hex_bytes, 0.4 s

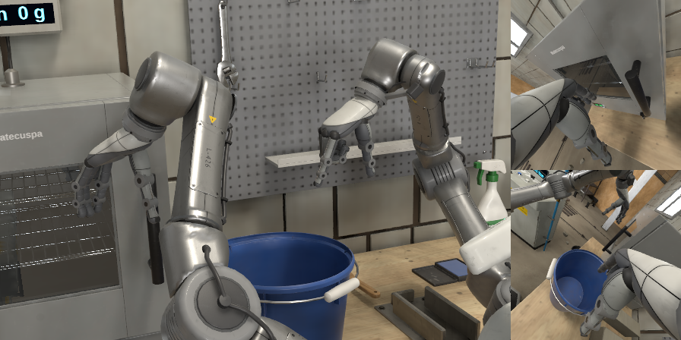R 156 344 1253, -1 100 1, -91 -1 -41, 73, tips 9 -10 133, 16 110 135, 7 47 80, -11 44 71. L -222 325 1034, 0 100 0, 90 0 -44, 104, tips 9 10 133, 25 -112 135, 6 -113 135, -11 -113 131. Camera 1651, -1 25 97, 100 4 0

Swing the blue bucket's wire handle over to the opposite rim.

69970174480C81D9034D48008008008008008008008008008008008008038037FE800800800000800800800800800800800800800800800800
